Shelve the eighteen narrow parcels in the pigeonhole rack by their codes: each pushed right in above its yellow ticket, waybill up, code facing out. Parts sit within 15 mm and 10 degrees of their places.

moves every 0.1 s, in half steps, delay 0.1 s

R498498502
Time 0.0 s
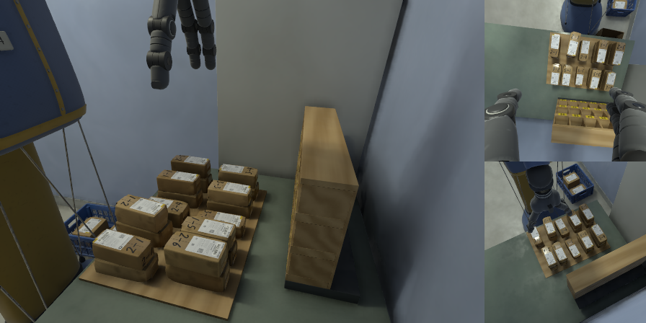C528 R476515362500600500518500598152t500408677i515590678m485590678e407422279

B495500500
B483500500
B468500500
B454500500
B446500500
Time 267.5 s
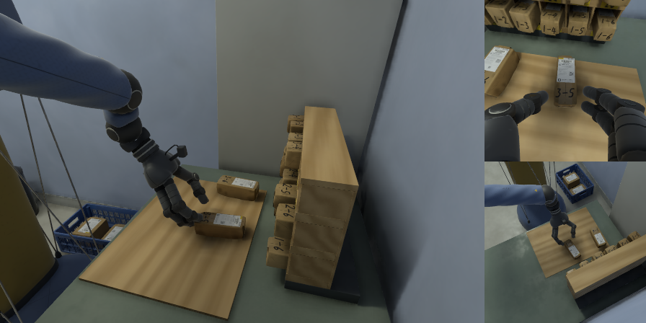C528 R472606385561579491485500401061t500458677i515541678m485541678e404485294

R508538500
R508530500
R506520501
R504514501
hold
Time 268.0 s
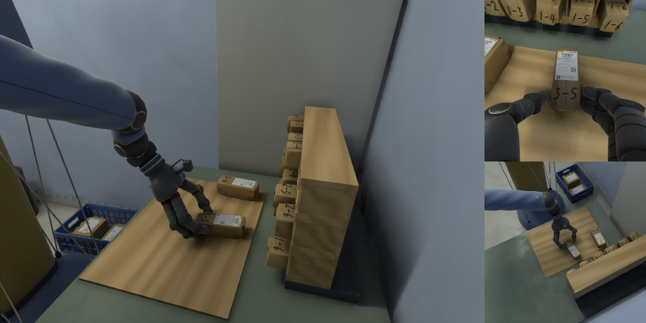C528 R475615384561579491486500401061t500458677i515541678m485541678e404489295

hold
hold
R498498502t500504500i500496500m500496500
Rt500512500i500488500m500488500
Rm500488500
Rt500503500i500498500m500498500
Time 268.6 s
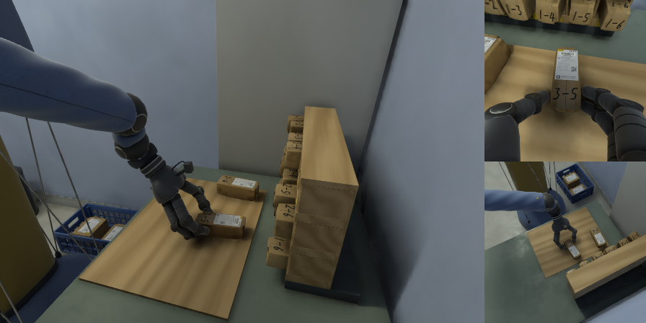C528 R475616384561579491486500401057t500460677i515539678m485539678e404490295

Rt500507498i500496499m500496499
Rt500514495i500491497m500491497
Rt500517495i500488497m500487497
Ri500488497
Rt500517495i500485496m500485496
hold
Ri500486497
R498496502
R498488502
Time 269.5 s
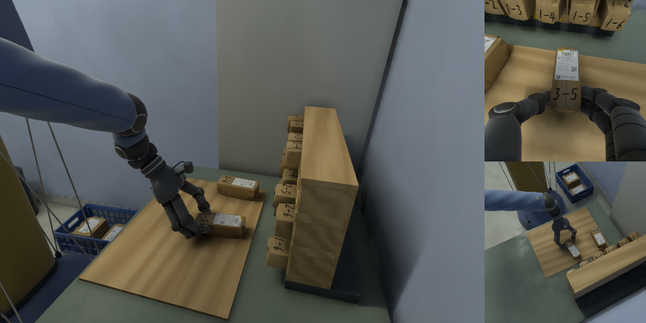C528 R475616384561579491486500401045t500466676i515534678m485534678e404490295

R500478502
R502464502
R506452501
R512436498
R513426495
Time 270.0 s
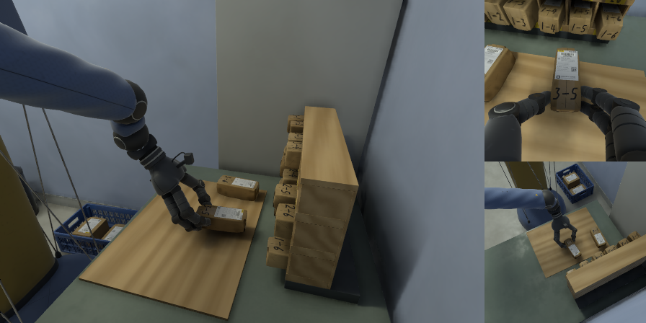C528 R476608384561579491486500401045t500466676i515534678m485534678e404487294

R515418493
R521412490e498446488
R520408488e498440488
R524404487e496440489
R524410489e495448487
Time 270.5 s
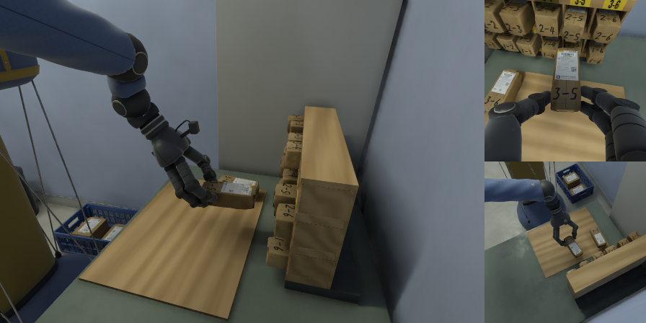C528 R481586381561579492486500401045t500466676i515534678m485534678e403473291

R527416491e496452491
R537430489500502498500e497460494
R544442486500504498500e499470496
R550454485498504498500
R548464485498504498500
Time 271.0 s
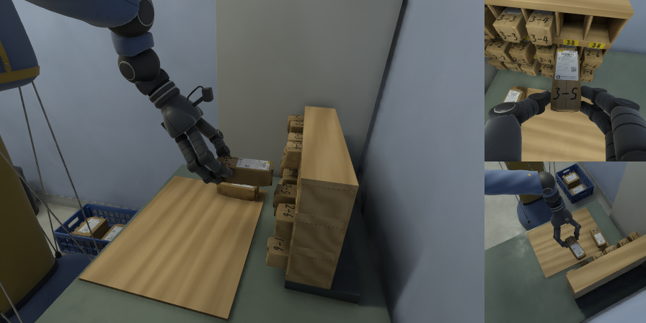C528 R491568377561578491484501401045t500466676i515534678m485534678e403461289

R537476491500504498500
R525480493
R510488498
hold
hold
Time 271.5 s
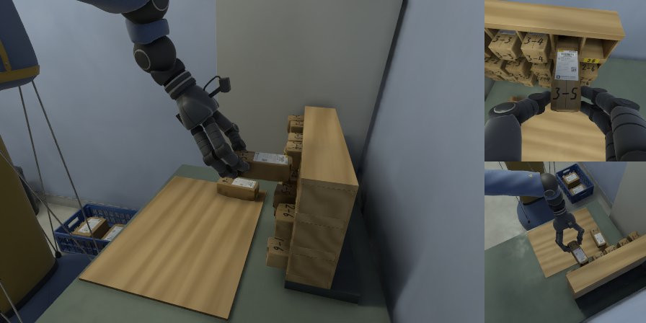C528 R498564375561578489482500402045t500466676i515534678m485534678e403459290

hold
R508496500498500498500
R518496497
R531496494500498498500
R539496493
R545496492
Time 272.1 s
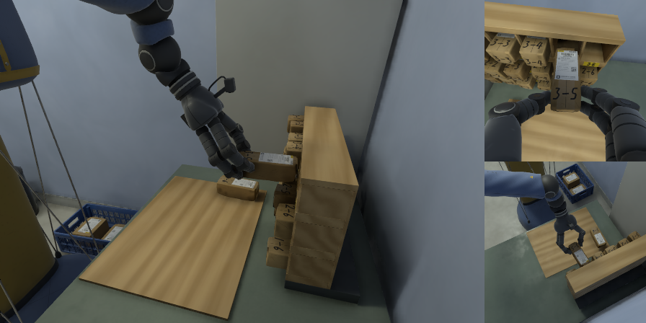C528 R502564374562578489483500402045t500466676i515534678m485534678e404459291

R546498495
R546498495
R544498496
R538500497
R530502498
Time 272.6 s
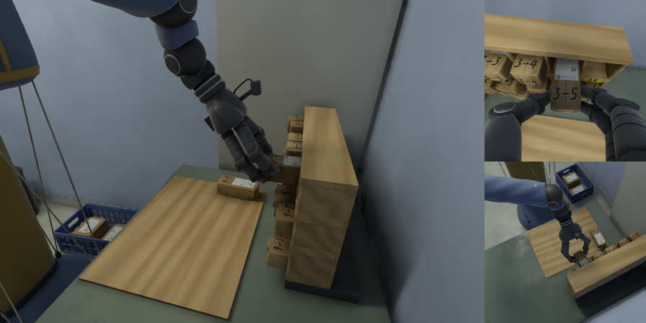C528 R514564371562578489483500401045t500466676i515534678m485534678e406460293

R522500498
R514500499
hold
R500498502
hold
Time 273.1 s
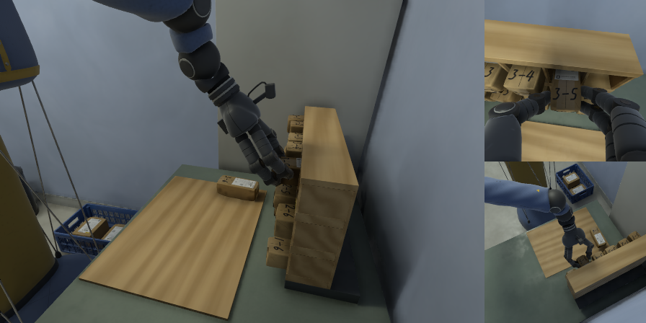C528 R520565371562577489483500401045t500466676i515534678m485534678e407461295

hold
Rt500513497i500489498m500489498
Rt500504499i500496499m500496499
Rt500499500i500501500m500501500
Rt500498500i500502500m500502500
R498498502t500498500i500503500m500503500
hold
R496498503
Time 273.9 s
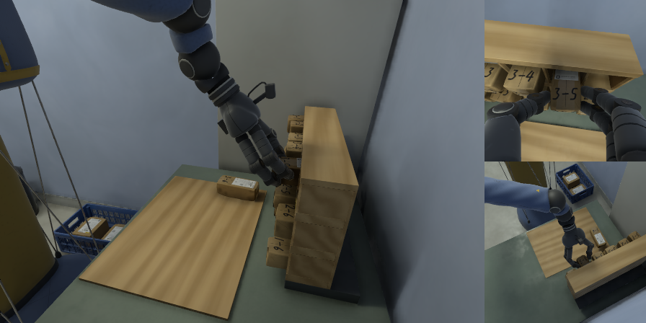C528 R521566370563577489483500401050t500463676i515536678m485536678e407461295

R487496505m500500499
R473496507m500499500e497494494
R457496510t500499500m500500501e492494489
R447498512m500500501
R451498509t500499500
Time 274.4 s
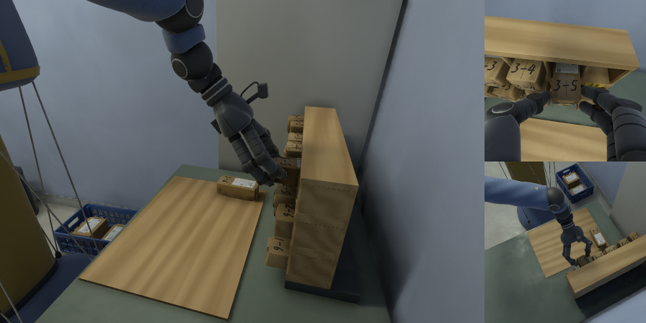C528 R516566371563577489483500401052t500463676i515537678m485537678e406460294

R463500507t500503500i500496500m500496500
R481498510t500503500i500498500m500497500
R495500515498504500500t500508499i500495500m500494499
R502502522498506500500t500506500i500494500m500494500
R505502528500506498500t500508500i500488500m500491500
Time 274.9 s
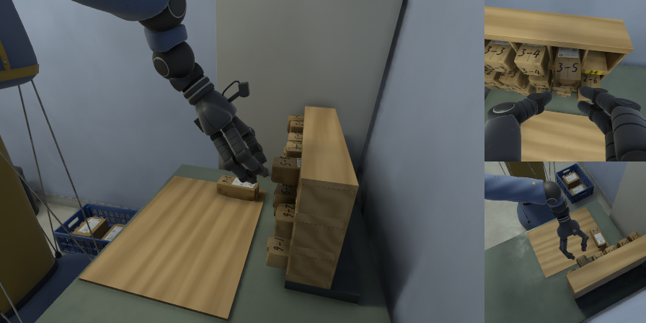C528 R508566373563577489482500402046t500466676i515535678m485534678e405460293

R502500524500506498500t500510500i500488500m500489500
R501498516500506498500t500503500i500498500m500498500
R502496510t500509498i500495498m500493498
R505498505t500500501i500499500m500499500
R511496504t500506499i500494499m500494499
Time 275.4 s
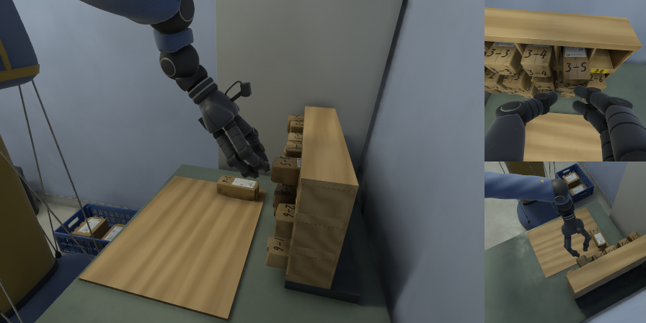C528 R510567378563576486478500403026t500476676i515524678m485524678e409461298

R514496508t500500501i500499501m500499501
R516496511t500503499i500499500m500498500
R515496514t500509497i500494498m500494498
R512496512t500499501i500500501m500500501
R508496509m500501501
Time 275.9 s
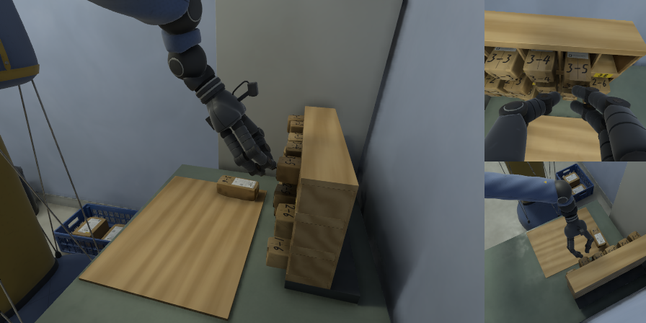C528 R513567379563576485478500403016t500481675i515520677m485519677e411462301

R507496505
Ri500503502
Ri500503502
hold
R504496501t500499500i500504503m500501500
R494496503i500505503
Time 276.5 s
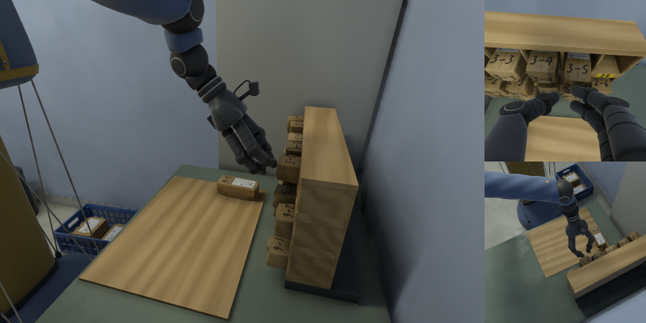C528 R514567380563576485477500403018t500479677i515519677m485520678e412462302

R481498508t500497500i500507502m500503500
R458502516
R440504528t500497500i500502499m500503500
R439514542t500496500i500501499m500504500
R446530559498502500500i500501499
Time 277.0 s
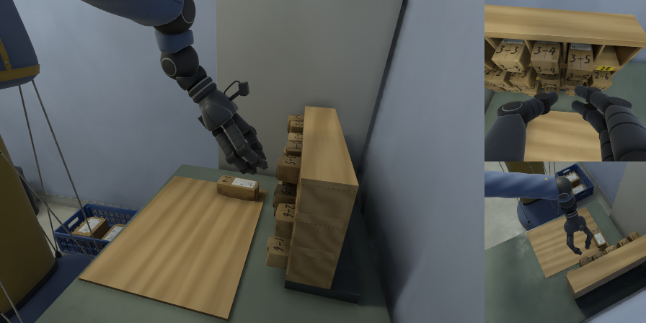C528 R507567383563576486478500403026t500476677i515526679m485523678e411462301

R458544571498504500500t500495500i500504499m500505500
R466552578t500497500i500503500m500503500e536536571
R468554579500504500500t500494500i500506500m500507500
R466554578500504500500t500497500i500503500m500504500
R464554578500504500500t500493500i500507500m500508500
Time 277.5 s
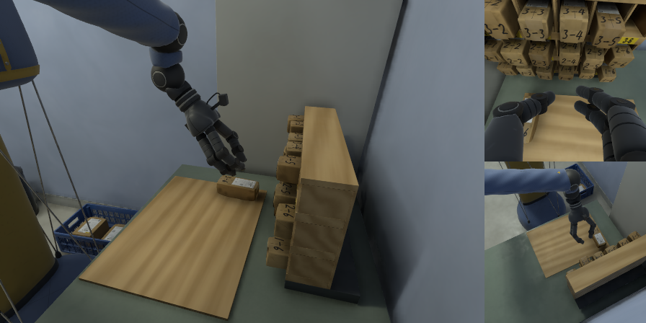C528 R496579400563576484476500403037t500470677i515529678m485529678e419470316

R466554578498504500500t500497500i500503500m500503500
R466554580498504500500t500492500i500508500m500508500
R466554580500504500500t500497500i500503500m500503500e527532589
R467552575500504500500t500492500i500508500m500508500e523526589
R470546569t500497500i500503500m500503500e520516586
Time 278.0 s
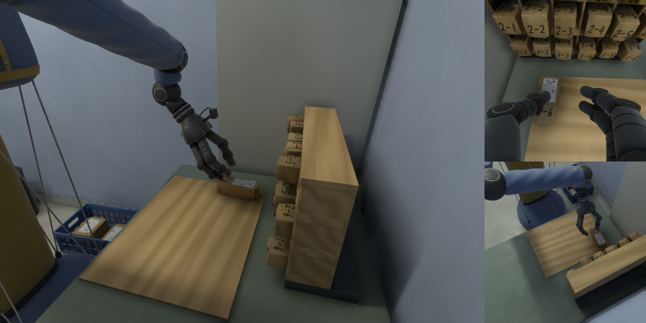C528 R488594420562576482472500404054t500461677i515537678m485538678e427481337

R475536553500502500500t500494500i500506500m500506500e513514567
R482524536500502500500i500504500
R491508516
R495502505
R498496502
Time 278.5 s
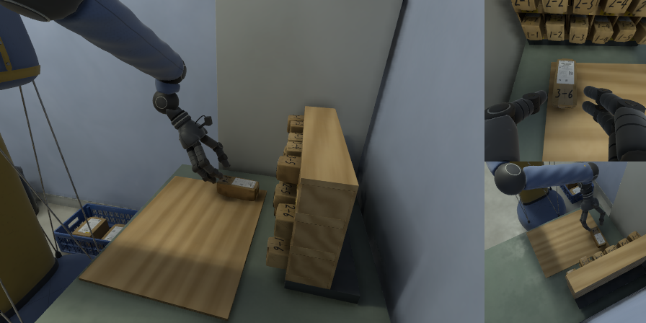C528 R483602431562576481470500404065t500455677i515543678m485543678e430485352

hold
hold
hold
R500508502
R504522499
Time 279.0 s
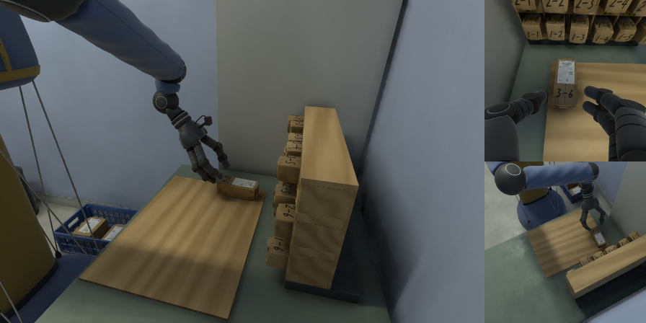C528 R483603432562576481470500404066t500455677i515544678m485544678e430485352

R506534497
R506538499
R508536499
R506530499
R506520499
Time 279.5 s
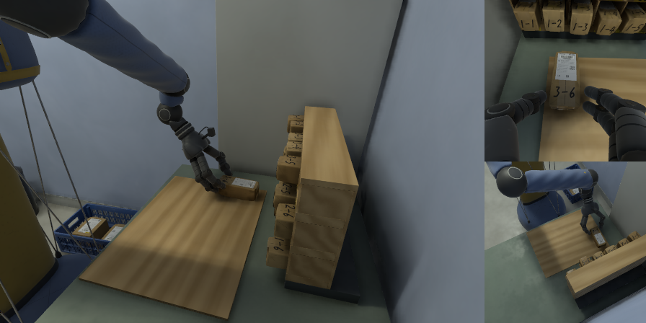C528 R485612431562576480470499405067t500455677i515544678m485544678e429490353

R504514501
hold
R498500502
hold
Rt500509500i500491500m500491500
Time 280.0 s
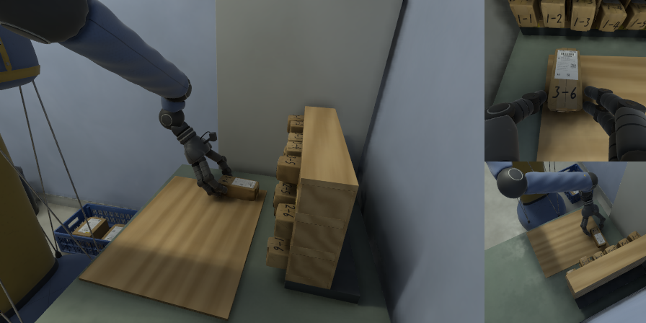C528 R486615430562576481470500405067t500455677i515544678m485544678e429492353

Rt500502500i500498500m500498500
Rt500508499i500494499m500494499
Rt500506500i500495500m500494500
Rt500505500m500495500
Rt500502500i500499500m500499500
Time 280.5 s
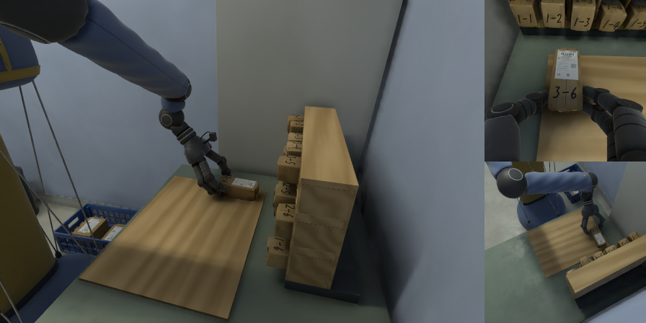C528 R486615430562576481470500404054t500461677i515538678m485538678e429492353

Rt500509498i500494499m500494499
Rt500516495i500489497m500489497
Rt500519495i500486497m500486497
Rt500517495
Rt500518495i500485497m500485497
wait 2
R498490500
R498480500
R499464496
R500452492
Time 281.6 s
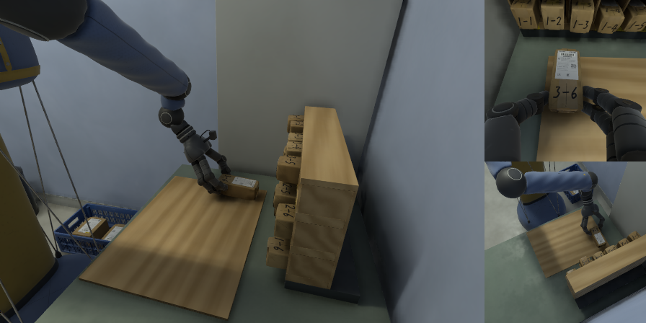C528 R486613430562576481470500404051t500463676i515537678m485537678e429491352

R500444480
R498446466
R499446449
R500446435
R497446427
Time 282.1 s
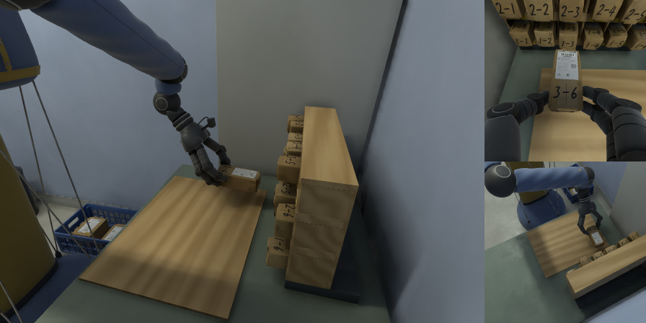C528 R486599421562576481471500404051t500463676i515537678m485537678e428482343

R496446425
R496446425
R499446427
R496448425
R496448423
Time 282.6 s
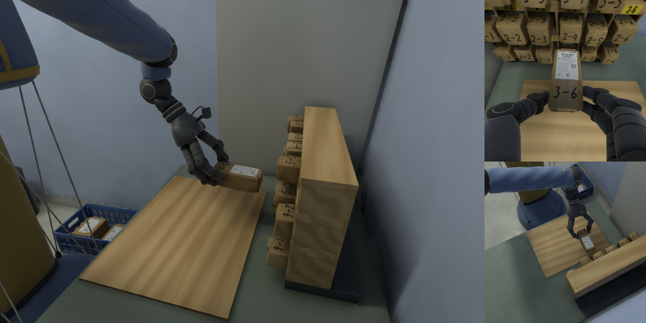C528 R486586401562576481471500404051t500463676i515537678m485537678e423471323

R496448423e463456421
R497446427
R499450431500498500500
R504456432500496500500
R512462433498494498500
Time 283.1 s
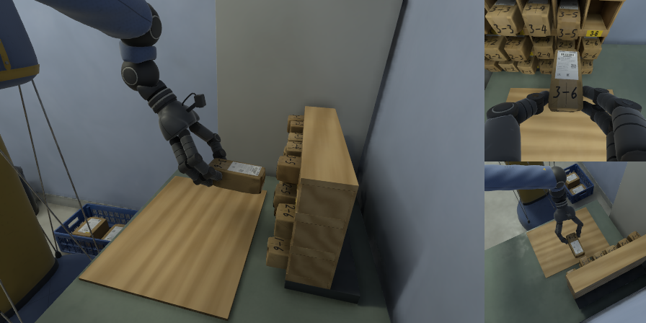C528 R485574381562576482471500404051t500463676i515537678m485537678e413460303

R518468436498492498500
R521472439500490498500
R523472441500490498500
R522472443500490498500
R525474447499490496500
